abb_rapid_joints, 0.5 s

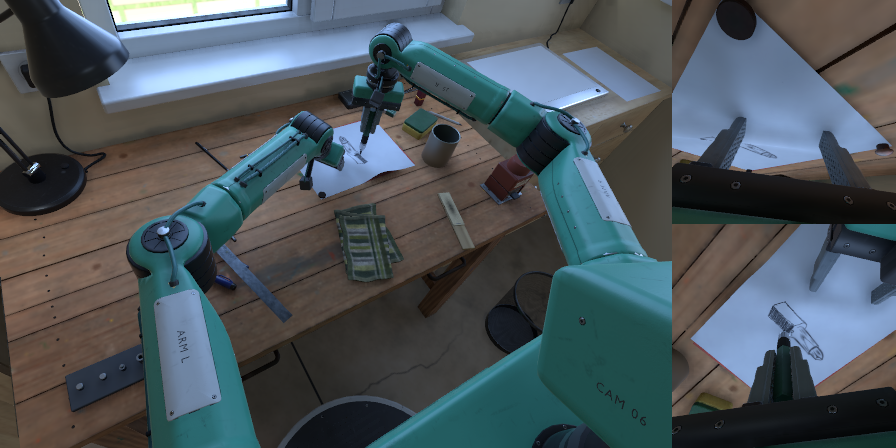R joints 87 37 -80 69 -95 96 -118, 729 -302 100, 0 1 -100, 51 86 1, 14. L joints 81 -3 -90 58 75 -52 11, 736 -193 18, 35 -45 -82, 79 62 0, 79. Torso joints 476. Base. Camera 158 205 699, 46 -39 -80, -48 -87 14
T_ROB_R: MoveAbsJ [86.5,37.2,-79.8,68.8,-95.1,96.1,-118.5], vmax, fine, tool0;
T_ROB_R: g_MoveTo 14.2;
T_ROB_L: MoveAbsJ [80.7,-2.5,-89.5,58.0,75.1,-51.7,11.4], vmax, fine, tool0;
T_ROB_L: g_MoveTo 79.4;
Set_torso [476.4];
Set_base [0.0,0.0,0.0];

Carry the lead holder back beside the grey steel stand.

T_ROB_R: MoveAbsJ [86.8,37.0,-79.9,69.1,-95.3,96.6,-118.0], vmax, fine, tool0;
T_ROB_R: g_MoveTo 0.0;
T_ROB_L: MoveAbsJ [80.5,-2.7,-89.7,57.5,75.2,-51.9,11.1], vmax, fine, tool0;
T_ROB_L: g_MoveTo 79.6;
Set_base [-0.1,-0.1,0.0];
